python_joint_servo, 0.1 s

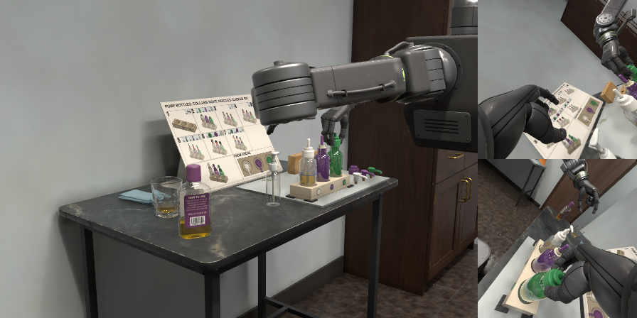R joints 107 57 -117 118 109 -39 -29, 439 -128 150, 2 1 -100, 21 98 2, 27, tips 13 19 105, 20 58 105, 5 59 106, -8 35 49, -18 34 44. L joints 75 77 -89 134 11 -16 70, 475 140 222, 48 -43 -77, -57 52 -64, 25, tips 6 -21 104, 17 -79 105, 5 -37 53, -9 -36 47, -17 -35 42. Torso joints 652. Base. Camera -310 1153 397, 65 -73 -20, -75 -66 -1
right.servo_j([1.866, 0.993, -2.049, 2.065, 1.905, -0.673, -0.513])
right.gripper.move(0.027)
right.move_thumb(0.013, 0.019, 0.105)
right.move_index(0.020, 0.058, 0.105)
right.move_middle(0.005, 0.059, 0.106)
right.move_ring(-0.008, 0.035, 0.049)
right.move_little(-0.018, 0.034, 0.044)
left.servo_j([1.318, 1.347, -1.553, 2.342, 0.187, -0.287, 1.225])
left.gripper.move(0.025)
left.move_thumb(0.006, -0.021, 0.104)
left.move_index(0.017, -0.079, 0.105)
left.move_middle(0.005, -0.037, 0.053)
left.move_ring(-0.009, -0.036, 0.047)
left.move_little(-0.017, -0.035, 0.042)
torso.move(0.652)
base.move(0.000, 0.000, 0.000)

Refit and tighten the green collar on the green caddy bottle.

right.servo_j([1.863, 0.995, -2.048, 2.063, 1.907, -0.671, -0.518])
right.gripper.move(0.012)
right.move_thumb(0.013, 0.030, 0.103)
right.move_index(0.019, 0.053, 0.105)
right.move_middle(0.005, 0.052, 0.104)
right.move_ring(-0.008, 0.036, 0.048)
right.move_little(-0.018, 0.035, 0.043)
left.servo_j([1.317, 1.347, -1.552, 2.341, 0.186, -0.286, 1.227])
left.move_index(0.017, -0.078, 0.105)
left.move_ring(-0.009, -0.035, 0.047)
left.move_little(-0.018, -0.035, 0.042)
